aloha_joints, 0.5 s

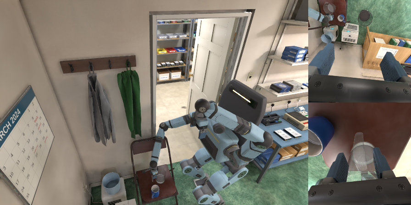R joints 72 14 -109 68 81 -62 -131, 638 -71 594, 1 0 -100, 19 -98 0, 52. L joints 169 23 -140 68 -27 115 -153, 463 285 1483, 0 0 -100, 0 100 0, 94. Torso joints 172. Camera 896 908 2139, -22 -81 -54, -96 26 0
[2.944, 0.397, -2.441, 1.185, -0.479, 2.012, -2.677, 1.00, 1.255, 0.239, -1.895, 1.188, 1.406, -1.089, -2.295, 0.55, 0.172]

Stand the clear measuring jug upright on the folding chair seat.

[2.943, 0.395, -2.441, 1.180, -0.479, 2.014, -2.678, 1.00, 1.387, 0.300, -1.871, 1.345, 1.466, -1.185, -2.242, 0.55, 0.171]
